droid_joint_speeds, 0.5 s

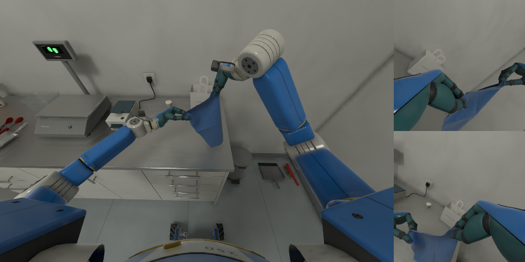R joints 53 31 -18 118 37 -105 56, 577 -71 1263, 14 28 -95, 99 -2 14, 0, tips 15 39 125, 20 50 125, 5 47 126. L joints 30 44 -37 91 144 -33 3, 577 44 1138, -26 -96 5, -96 26 3, 0, tips 15 -39 125, 19 -50 125, 5 -47 126. Torso joints 743. Base. Head 0 48. Camera 133 1 1532, 67 0 -74, 0 -100 0

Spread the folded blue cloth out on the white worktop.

[-0.24, -0.03, 0.21, 0.15, 0.14, 0.10, 0.07, 1.00, 0.000, 0.000, 0.000, 0.000, 0.000, 0.000, 0.000, 0.000, 0.000, 0.07, 0.08, 0.10, -0.01, -0.22, -0.40, 0.18, 0.99, 0.000, 0.000, 0.000, 0.000, 0.000, 0.000, 0.000, 0.000, 0.000, -0.001, 0.000, 0.000, 0.000, 0.00, 0.00]
